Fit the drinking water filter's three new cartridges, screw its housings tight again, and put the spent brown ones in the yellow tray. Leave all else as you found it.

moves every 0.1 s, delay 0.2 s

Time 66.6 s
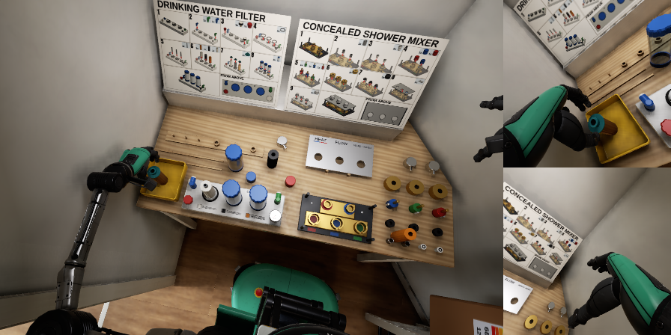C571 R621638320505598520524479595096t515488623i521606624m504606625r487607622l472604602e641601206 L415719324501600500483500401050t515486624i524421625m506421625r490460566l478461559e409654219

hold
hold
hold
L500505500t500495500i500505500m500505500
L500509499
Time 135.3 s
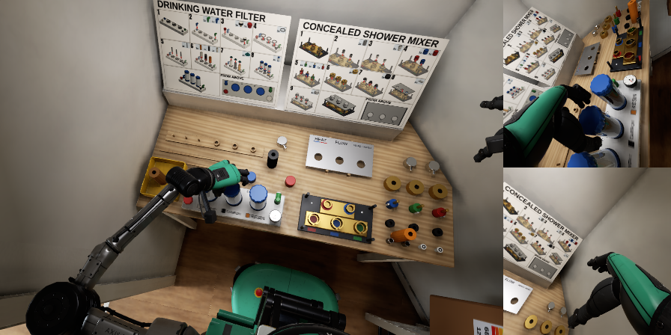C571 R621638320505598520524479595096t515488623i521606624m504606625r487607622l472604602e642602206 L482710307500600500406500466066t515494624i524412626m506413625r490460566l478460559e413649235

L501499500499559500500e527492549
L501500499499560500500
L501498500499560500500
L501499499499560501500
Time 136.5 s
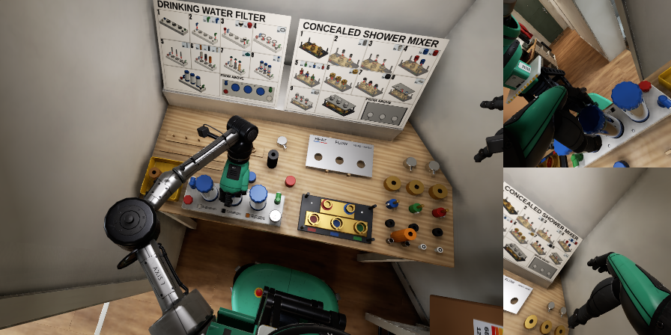C571 R621638320505598520524479595096t515488623i521606624m504606625r487607622l472604602e642602206 L483710307500600500527500596066t515494624i524412626m506413625r490460566l478460559e440645270

Lt500498500i500501500m500502500
L500499500500499500500t500492500i500507500m500507500
Lt500487500i500512500m500512500
L500500500500496500500t500488500i500512500m500512500
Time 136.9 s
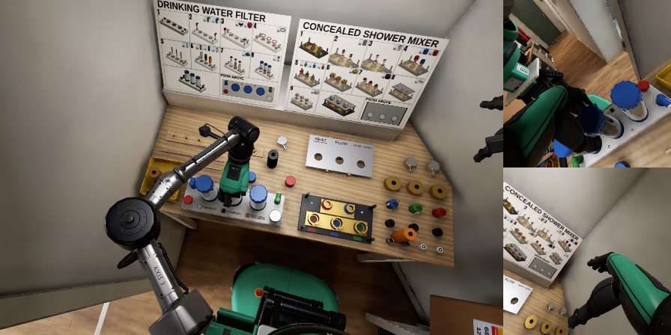C571 R621638320505598520524479595096t515488623i521606624m504606625r487607622l472604602e642602206 L483710307499600499528501596064t515493624i524413626m506414625r490460566l478460559e440645270

L500500500500492500500t500498500i500501500m500501500
L500500500500483500500t502481497i499507499m500508497r500500498l501500499e496498497
L500500501500473500500t504465491i498516497m499516495r500500497l501500497
L500500501500460500500t505457486i498520495m499520493
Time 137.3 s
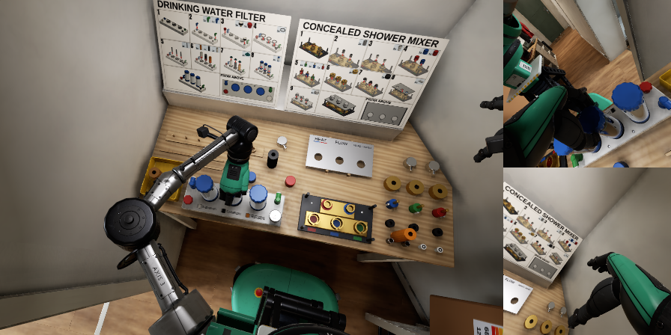C571 R621638320505598520524479595096t515488623i521606624m504606625r487607622l472604602e642602206 L483710307500600499519501598051t514486624i524420626m506420626r490460566l478460559e439645269

L500500500501449500500t504459487i498521496r500500497l500500498
L500499499501443500500t504457485i497524495m500523493r500500497l500500498e470501473
L500499499500442499500l500500498
L500499500500442499500r500500497l501499498
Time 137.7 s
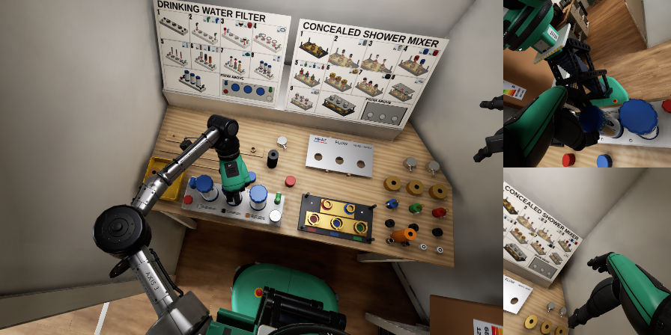C571 R621638320505598520524479595096t515488623i521606624m504606625r487607622l472604602e642601206 L482710307499600500447500585047t515484624i524421625m506422625r491460561l479460556e430646262

L500499500500442499500
L501500500501442500500t505456484r500499497l500499498
L501500500501442500500
L501500500500446499500t505457485i498522495m500520494r499499498l500500498
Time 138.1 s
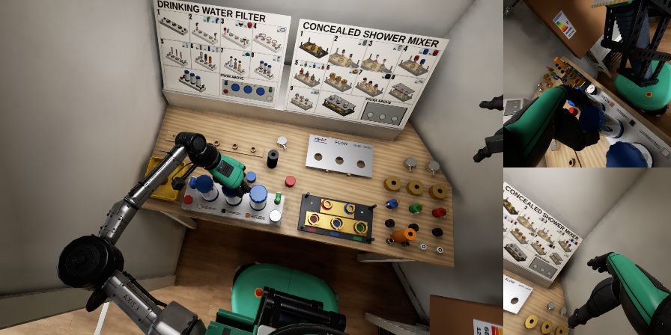C571 R621638320505598520524479595096t515488623i521606624m504606625r487607622l472604602e642601206 L482710308500600499403500525047t515484624i524422625m506422625r491460559l479459554e417647244

L501500500500451499500t504458486i498521495r499499499l500499498
L501500500501455500500t504460487i497520496m500519495
L501500500501457500500r500498499e495503480
L501500500500458500500t505461488i497519496m500518495
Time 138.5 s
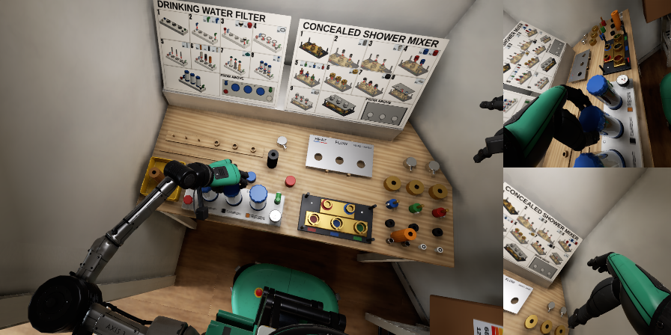C571 R621638320505598520524479595096t515488623i521606624m504606625r487607622l472604602e642601206 L481710307500600500418500443047t514485624i525422625m506423625r490458557l478458551e411648229

L501500500500458500500
L501500501500457500500t506462488
L501500501500455501500
L501500501500450501500
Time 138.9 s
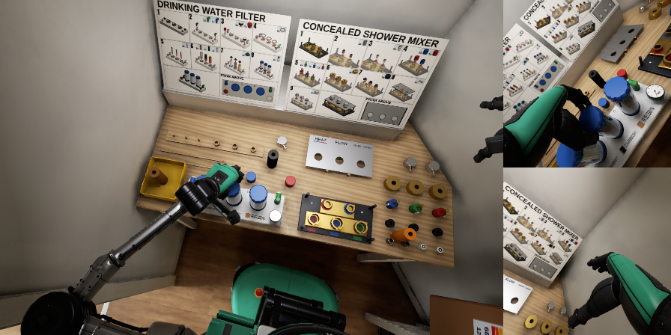C571 R621638320505598520524479595096t515488623i521606624m504606625r487607622l472604602e642602206 L481710307501600500467500406047t514485624i524422625m506423625r490457556l478458551e411649227

L501500501500445501500e518498548
L501500501500442501500
L501500501500441502500e533492559
L501500501499441502500
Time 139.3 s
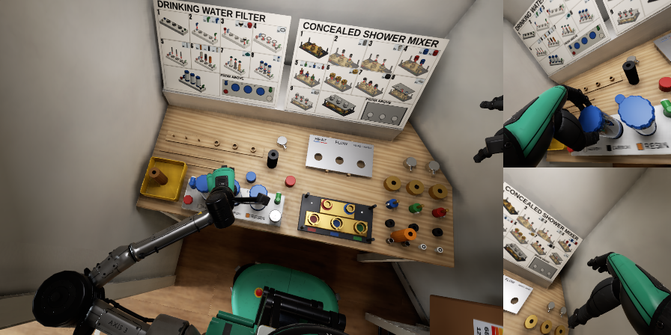C571 R620638320505598520524479595096t515488623i521606624m504606625r487607622l472604602e642601206 L481710307502600500534500406047t514485624i524422625m506422625r490457556l478458551e417648244

L500500501499442502500
L501500501499450502500
L500500500498461501500t505461488e523501522
L500500499499473501500
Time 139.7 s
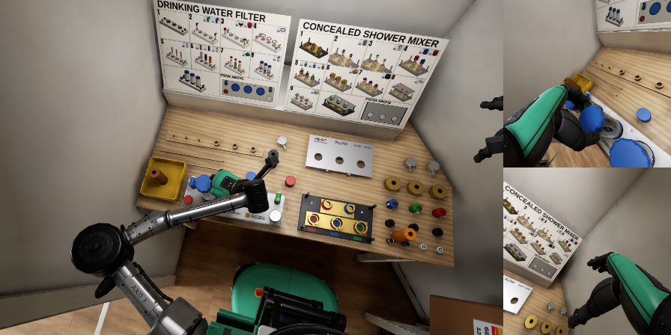C571 R621639320505598520524479595096t515488623i521606624m504606625r487607622l472604602e642601206 L482710307500600502596500471047t515485624i524422625m506423625r490457556l478458551e431648263

L500500499499482501500
L500498500499491500500
L500495500499497500500e501495501
L500495500e501494501
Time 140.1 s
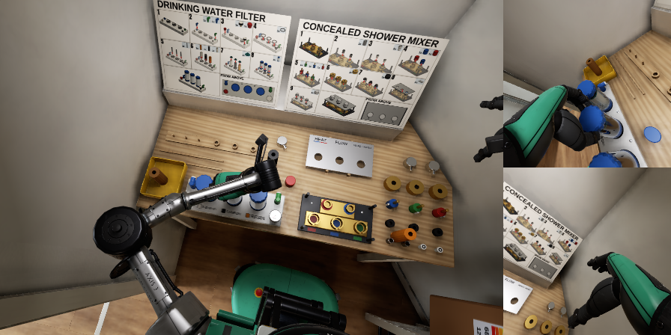C571 R621638320505598520524479595096t515488623i521606624m504606625r487607622l472604602e642601206 L482710306500600501600500499047t516485624i524422625m506423625r490457556l478458551e435648266

hold
hold
hold
L499490499500505500500
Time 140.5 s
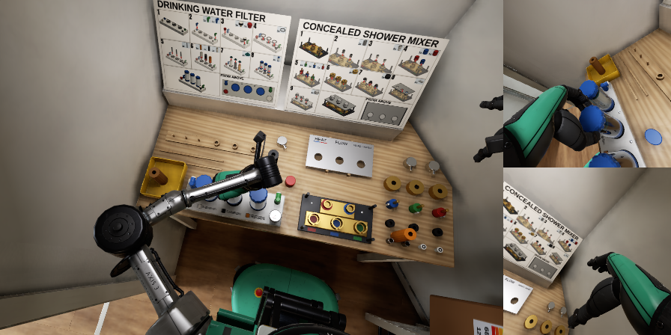C571 R621639320505598520524479595096t515488623i521606624m504606625r487607622l472604602e642602206 L482708306500600500600500500047t516485624i524422625m506423625r490457556l478458551e435646267

L499479498500510500500e495487495
L499470499500514500500e492480492
L499465499500517500500e490481490
L500463500500518500500t503460488i497520496e490483488
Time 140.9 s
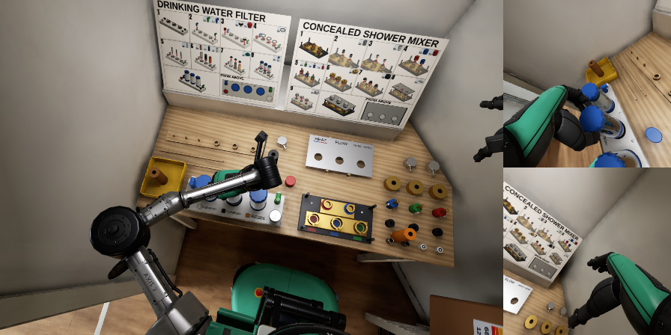C571 R621638320505598520524479595096t515488623i521606624m504606625r487607622l472604602e642601206 L482701306500600500599500487047t516485624i524422625m506423625r490457556l478458551e433642264

L500463501500518501500e491485489
L500463501500517501500e492486489
L500464503500517500500
L500471509500519500500
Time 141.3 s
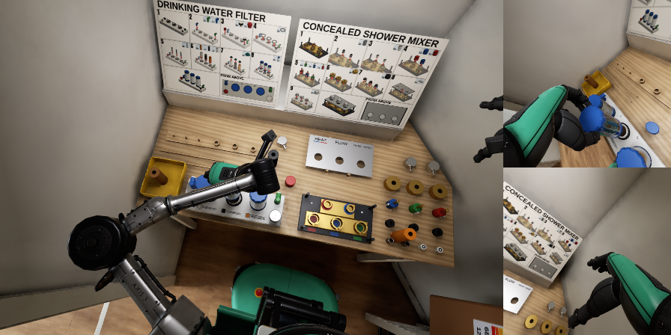C571 R621639320505598520524479595096t515488623i521606624m504606625r487607622l472604602e642602206 L481687306499600501593501464047t516485624i524422625m505423625r490457556l478458551e429635259

L499481518500520500500
L500494530500521500500
L501506540500521500500
L501518545500520500500
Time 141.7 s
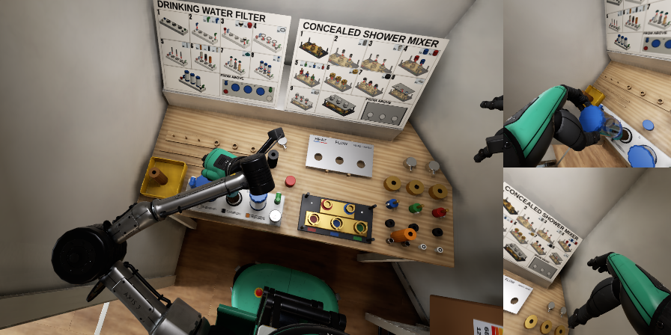C571 R621638320505598520524479595096t515488623i521606624m504606625r487607622l472604602e642601206 L481676312500600500580500439047t516485624i524422625m505423625r490457556l478458551e427634257

L501527544501518500500
L501536536501515500500t502461488e504508506
L501543528501511499500e504508506
L501547519501508499500e504510506
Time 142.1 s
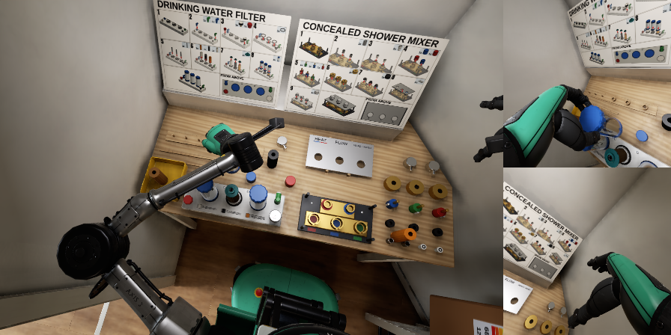C571 R621639320505598520524479595096t515488623i521606624m504606625r487607622l472604602e642601206 L481685330499600500559500419047t516485624i524422625m505423625r490457556l478458551e429637259

L500549512501505500500e504511505
L500547506
L500542503501501499500
L500534501
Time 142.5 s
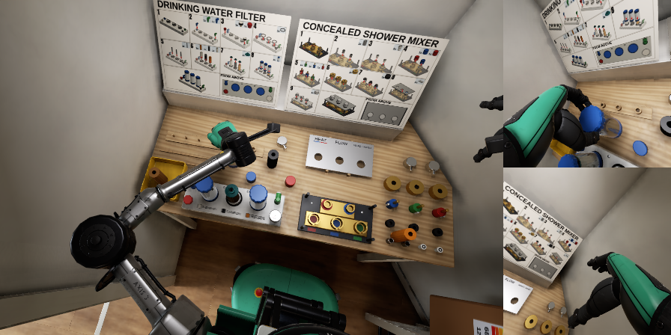C571 R621639320505598520524479595096t515488623i521606624m504606625r487607622l472604602e642602206 L481705338499600500550500413047t514484624i524422625m505422625r490457556l478458551e431641262

L501527500
L501519499
L500512500
L500506500
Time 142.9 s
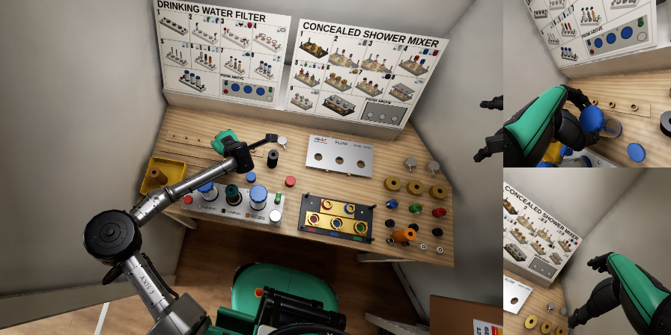C571 R621638320505598520524479595096t515488623i521606624m504606625r487607622l472604602e642602206 L482718339500600500549500413047t514484624i524422625m505422625r490457556l478458551e432645264

L500502500
hold
hold
L500500501
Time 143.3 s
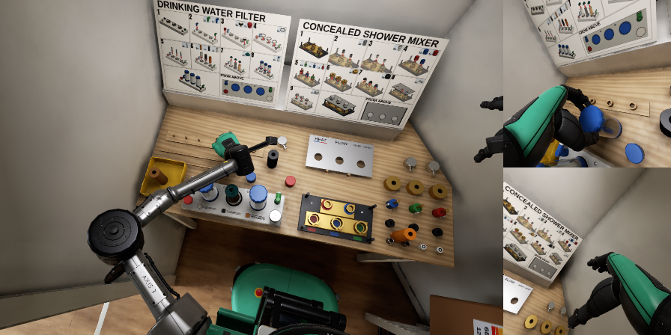C571 R621638320505598520524479595096t515488623i521606624m504606625r487607622l472604602e642602206 L482720339500600501550501413047t514484624i523422625m505422625r490457556l478458551e432645264

hold
hold
Lt505460488
L500500500
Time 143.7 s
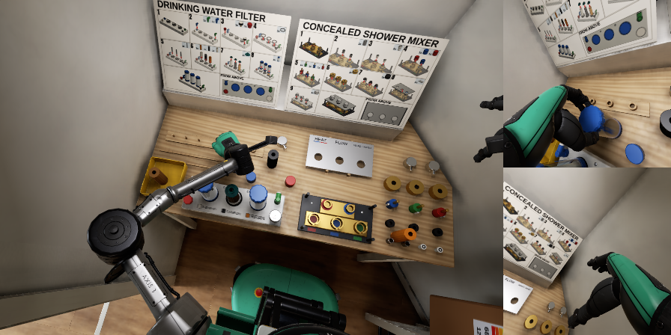C571 R621638320505598520524479595096t515488623i521606624m504606625r487607622l472604602e642602206 L482720339500600500550500413047t514484624i524422625m505422625r490457556l478458551e432645264

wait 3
Lt504462489
Lt502481497i499509499m501509498
Lt500501500i500499500m500500501
Lm500499500
Lt500501500i500498500m500498500
Lt500501500i500498500m500498500
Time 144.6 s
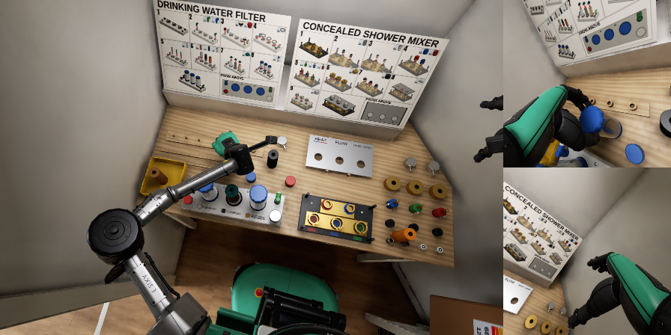C571 R621638320505598520524479595096t515488623i521606624m504606625r487607622l472604602e642602206 L482720339500600501550500413052t514487625i524420625m505421626r490457556l478458551e432645264

Lt500502500i500497500m500497500
Lt501509499i500492500m500491499r500501502l500501501
Lt501507500m501493500r500502506l501502505
Lt501503500i500497500m501497500r500501504l500502504
Li500501500r500501503l501502504
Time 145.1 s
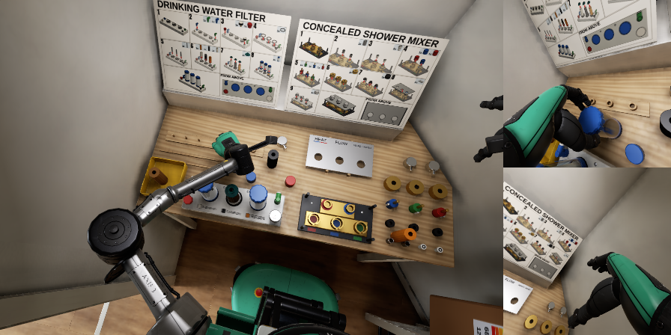C571 R621638320505598520524479595096t515488623i521606624m504606625r487607622l472604602e642602206 L482720339500600500550500413066t515494624i524413626m506413625r490458558l478459552e432645264

L500494500t500498500r500502504l500501504
L500486500
L500482497500502500500l500500503
L499482491500505500500r500500502
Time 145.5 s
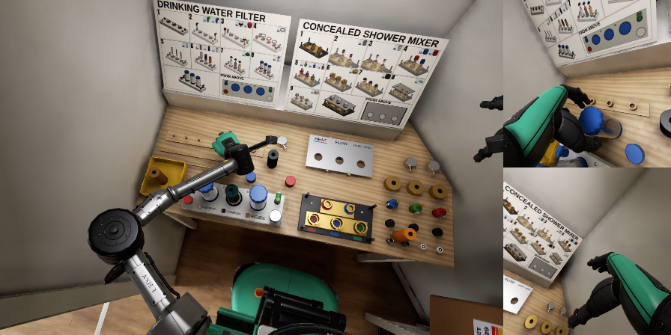C571 R621638320505598520524479595096t515488623i521606624m504606625r487607622l472604602e642602206 L482718339500600501550500413065t515493624i524413625m506413626r490460563l479461557e432645264

L499482479500512500500
L498482465500522500500r500499501
L498483454500529500500
L499485448500532500500
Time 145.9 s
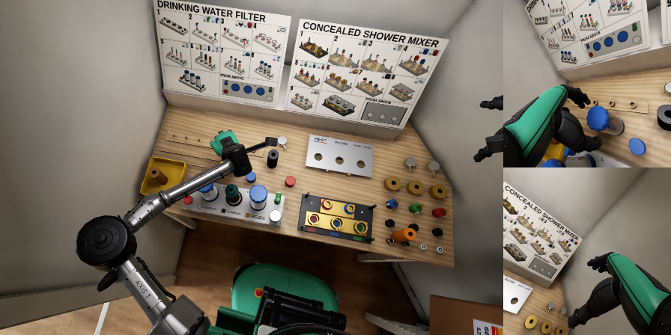C571 R621639320505598520524479595096t515488623i521606624m504606625r487607622l472604602e642602206 L481710331500600501533501405064t515493624i524413625m506413626r490460566l479461559e424644254

L499492451500530500500
L499502459499525500500
L500515472499518500500
L501526486499510499500
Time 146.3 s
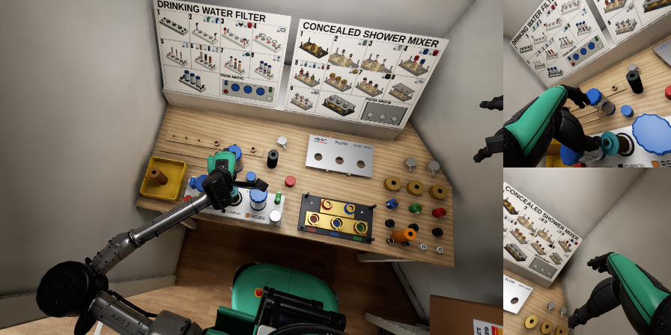C571 R621638320505598520524479595096t515488623i521606624m504606625r487607622l472604602e642602206 L481706311500600501491501400064t515493624i524413626m506413626r490460566l479461560e412649233

L501531495
L501530499
L501524500500500500500
L500517499
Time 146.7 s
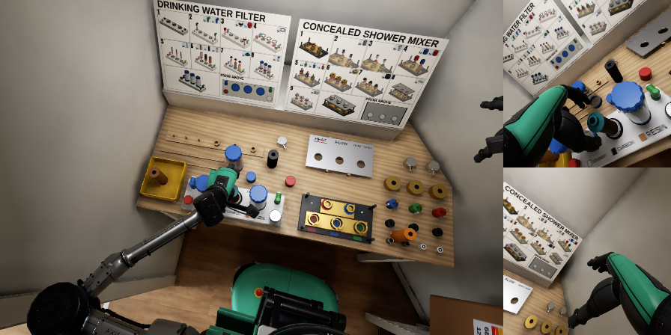C571 R621638320505598520524479595096t515488623i521606624m504606625r487607622l472604602e642602206 L482718307501600501482501402064t515493624i524413626m506413626r490460566l479461560e412650231

L500510499
hold
hold
Lt500499500
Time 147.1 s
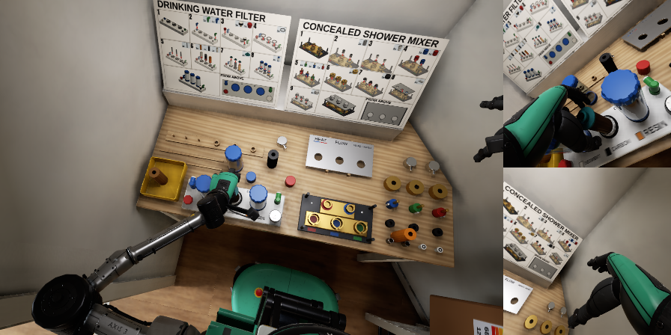C571 R621638320505598520524479595096t515488623i521606624m504606625r487607622l472604602e642602206 L482723307500600501482501402064t515493624i524413626m506413626r490460566l479461560e412650233

Lt500494500i500506500m500506500
Lt500488500i500511500m500512500
Lt500488500i500512500m500512500
Lt500489500i500512500m500513500
Lt500490500i500513500m500513500
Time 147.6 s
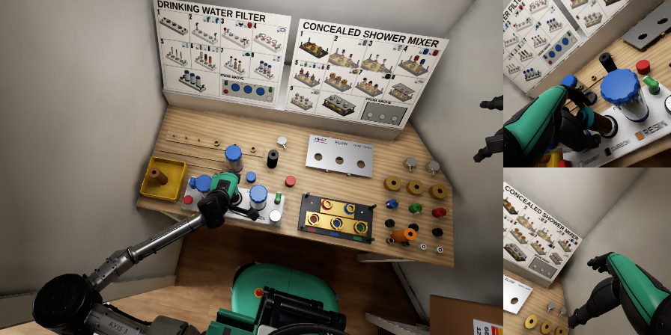C571 R621638320505598520524479595096t515488623i521606624m504606625r487607622l472604602e642602206 L482723307501600501482501402048t515485624i524422626m506422626r490460566l479461560e412650233

Lt500491500i500506500m500506500
Lt500501500m500502499
Lt501494498i499503499m500504498r500500499l500500499
Lt501487497i499507498m500508497r500500497l501500497
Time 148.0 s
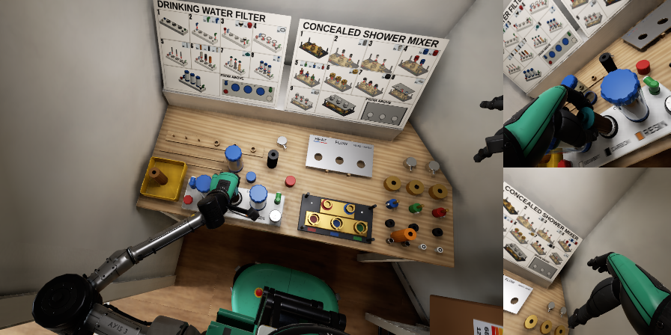C571 R621638320505598520524479595096t515488623i521606624m504606625r487607622l472604602e642602206 L482723307500600501482501402032t515478625i524432626m506431626r490460566l479461560e412650233

Lt501481496i499508498m500509497
L500493500t501483496r500500497l501499497
L500482500t501482496i499509498m499510497r500500497l501499497
L500473500t501487497i499506498m499508497r500500497
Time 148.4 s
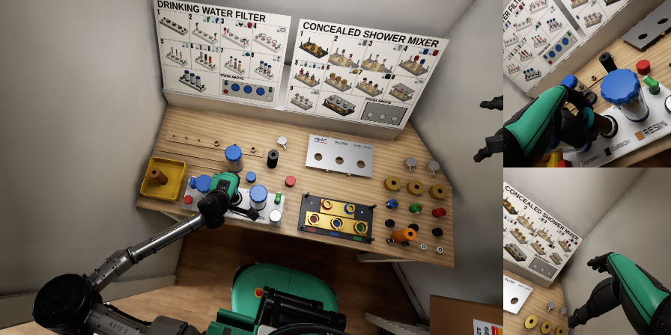C571 R621638320505598520524479595096t515488623i521606624m504606625r487607622l472604602e642602206 L482723307500600500482501402030t515477624i524433625m507432626r490460563l479461557e412650232

L500467500r500500497l500500498
L500466499t501485496i499507498r500500497l500500498
L500466500t501483496i499508498m500509497l500500498
L500466501t501481495m500510497r499499498l500499498
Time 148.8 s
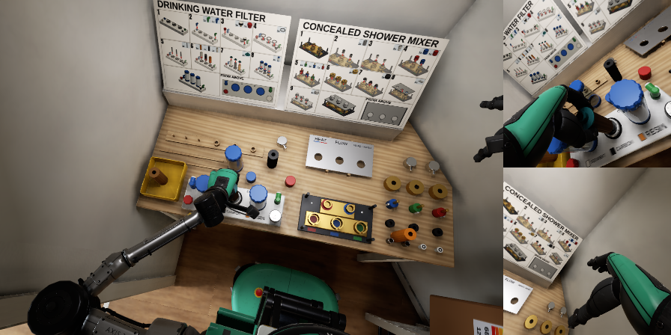C571 R621638320505598520524479595096t515488623i521606624m504606625r487607622l472604602e642602206 L482711307501600501482501402030t515478624i524433625m506433625r491460559l479460554e411649229

L501465501e500501498
L498464501e500501499
L493462503r500498499l500499499e500500498
L481465509e500501495
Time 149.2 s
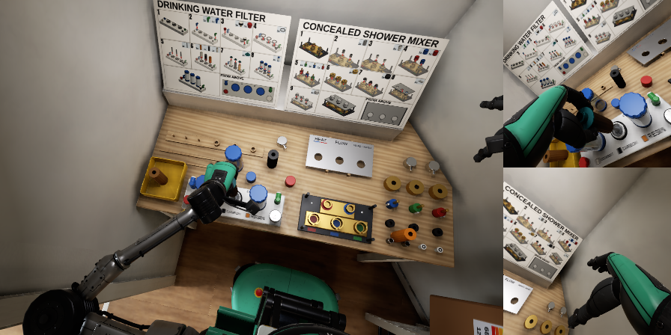C571 R621639320505598520524479595096t515488623i521606624m504606625r487607622l472604602e642602206 L481697307501600501482501402029t515477624i524433625m506432626r490459557l479459552e411649228

L467474516
L456485521
L452495524
L450502525
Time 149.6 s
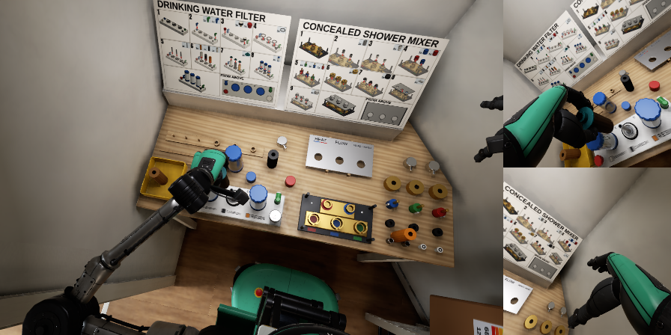C571 R621638320505598520524479595096t515488623i521606624m504606625r487607622l472604602e642602206 L471683312501600501482501402029t515477624i524433625m506432626r490458556l478458551e410650225

L450505525
L450509523
L450513522e501502500
L453519520e501503502
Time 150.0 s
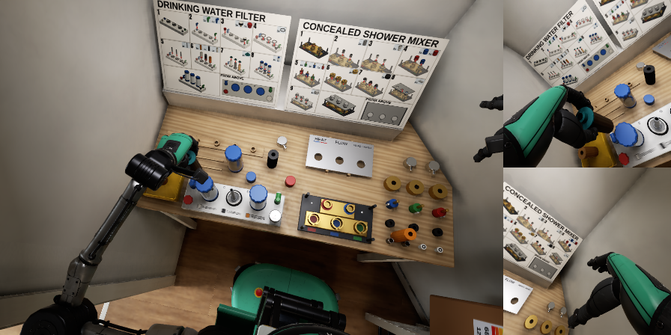C571 R621638320505598520524479595096t515488623i521606624m504606625r487607622l472604602e642602206 L450685322501600500482500402029t515477624i524433625m506432626r490458556l478458551e410651223

L459524518
L470528513
L482529507
L493524503
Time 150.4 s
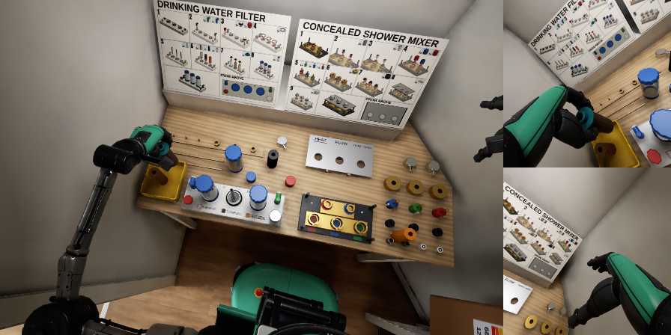C571 R621638320505598520524479595096t515488623i521606624m504606625r487607622l472604602e642601206 L430694331501600500482500402029t515477624i524433625m506432626r490458556l478458551e410651225

L498518501
L500510500
Lt502482496
hold
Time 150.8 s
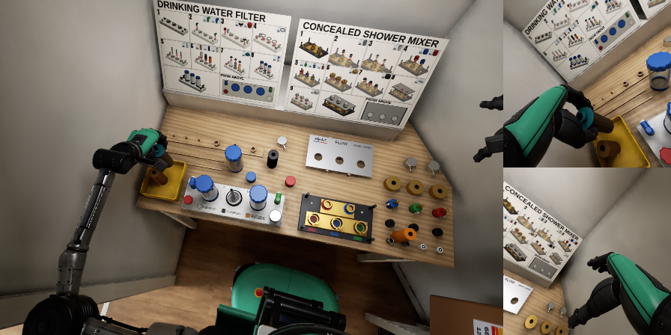C571 R621638320505598520524479595096t515488623i521606624m504606625r487607622l472604602e642601206 L427703332501600500482500402029t515477624i524433625m506432626r490458556l478458551e410651225

hold
L501508501500500502500
L502518501500500503500
L501529501
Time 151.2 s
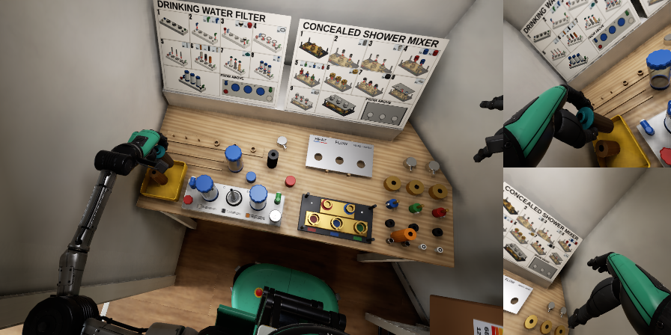C571 R621638320505598520524479595096t515488623i521606624m504606625r487607622l472604602e642601206 L427704332500600501482501402029t515477624i524433625m506432626r490458556l478458551e410651225

L500536501
L500538500
L500535499
L499529499
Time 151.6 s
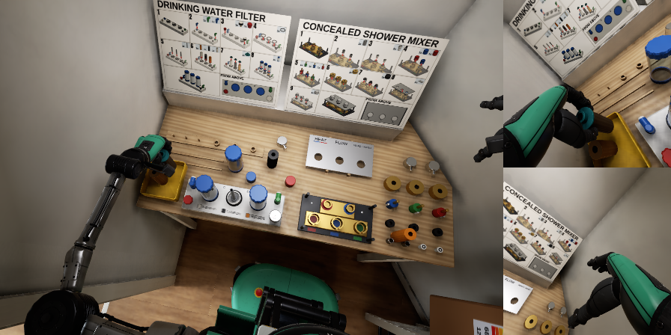C571 R621638320505598520524479595096t515488623i521606624m504606625r487607622l472604602e642601206 L427718333498600500482500402029t515477624i524433625m506432626r490458556l478458551e411650228

L499523499
L500515499
L501509499
L500504500
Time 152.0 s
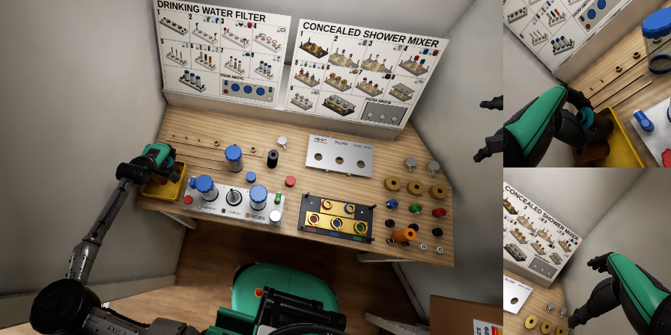C571 R621638320505598520524479595096t515488623i521606624m504606625r487607622l472604602e642601206 L427730332498600500482500402029t515477624i524433625m506432626r490458556l478458551e412650231

L500501500
hold
hold
Lt501486497i499506499m500508497
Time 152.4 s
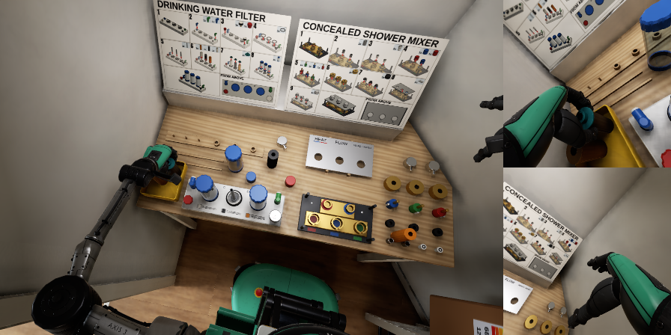C571 R621638320505598520524479595096t515488623i521606624m504606625r487607622l472604602e642601206 L427731332498600501482500402029t515477624i524433625m506432626r490458556l478458551e412650232

Lt500495499i500502499m500503499
Lt500501500i500499500m500499500
Lt500501500i500499500m500499500
Lt500501500i500498500m500498500
L500500500t500502500i500497500m500498500
Lt500505500i500494500m500493500r500501501l500501501
Lt500510500i500489500m500488499r500503503
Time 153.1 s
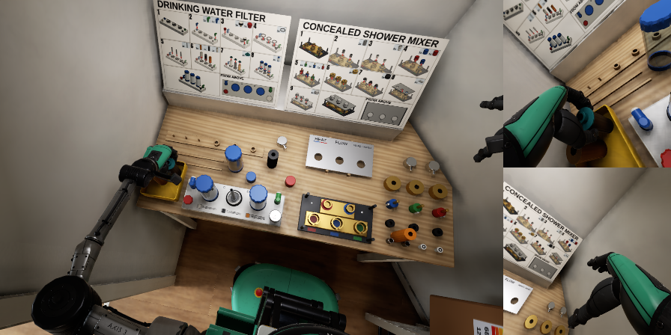C571 R621638320505598520524479595096t515488623i521606624m504606625r487607622l472604602e642601206 L427731332498600501482500402034t515480624i525431625m507430626r490458556l478458551e412650232

Lt500508500i499489500r500502506l500501504
hold
Lt500501500r500500503l501501506
Lr500500502
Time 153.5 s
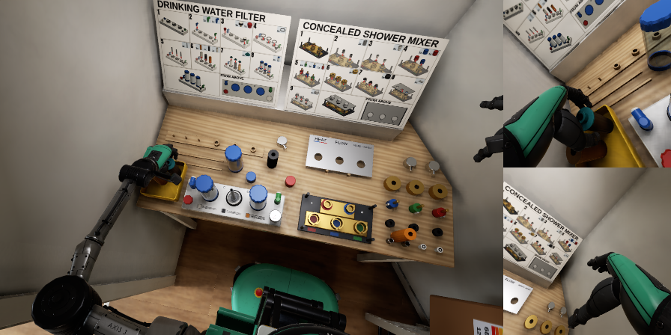C571 R621638320505598520524479595096t515488623i521606624m504606625r487607622l472604602e642601206 L427731332498600501482500402055t515489624i524418625m507418625r490460561l478460554e412650232

L500498500r500500502l501501504
L500488500r500500502
L500477500r500500502l500500501
L502466500r500500502
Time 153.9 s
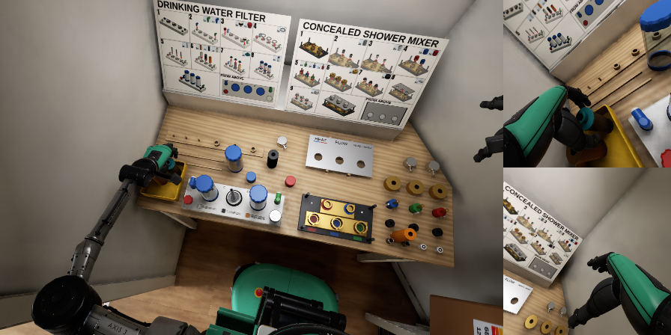C571 R621638320505598520524479595096t515488623i521606624m504606625r487607622l472604602e642601206 L427731332498600500482500402056t515489624i524418625m507418625r490460564l479461559e412650231

L506460500e498502490
L519463501e499502496
L534472502
L546483504
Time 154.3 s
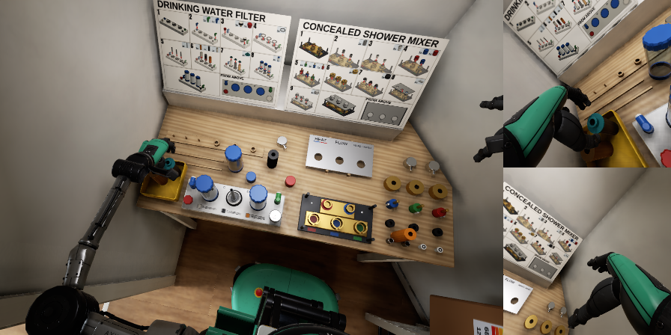C571 R621639320505598520524479595096t515488623i521606624m504606625r487607622l472604602e642602206 L429716332498600501482501402056t515489624i524418625m507418625r490460566l479461560e411651227

L552491505
L555497506
L555500506500500499500
L554503506
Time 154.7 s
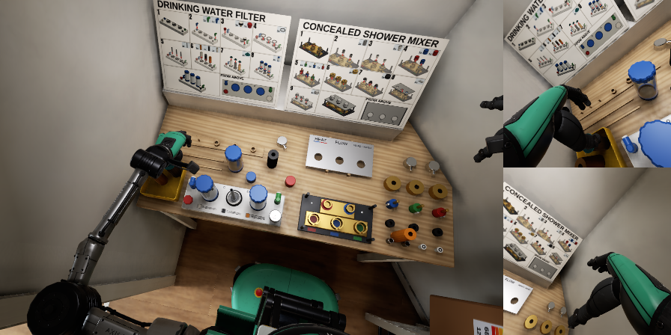C571 R621638320505598520524479595096t515488623i521606624m504606625r487607622l472604602e642602206 L449709334498600501482500402056t515489624i524418625m507418625r490460566l479461560e413648235

L554505506e515490533
L555506507500500499500e520489535
L555507507e523491535
L555510505e526494535
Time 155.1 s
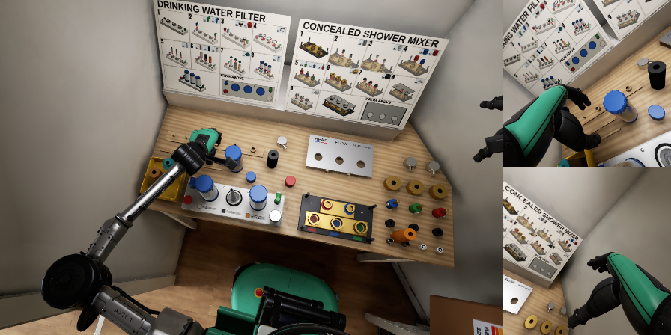C571 R621638320505598520524479595096t515488623i521606624m504606625r487607622l472604602e642601206 L473711337499600500482500402056t515489624i524418625m507418625r490460566l479461560e420645249

L556509504
L553510504500500499500
L549511503
L542512502
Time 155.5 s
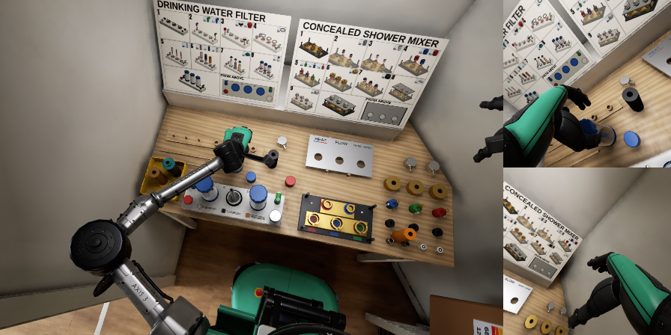C571 R621638320505598520524479595096t515488623i521606624m504606625r487607622l472604602e642602206 L499716340499600500482500402056t515489624i524418625m507418625r490460566l479461560e432643264

L533512502
L520512501
L509511501
L502507500e502500501
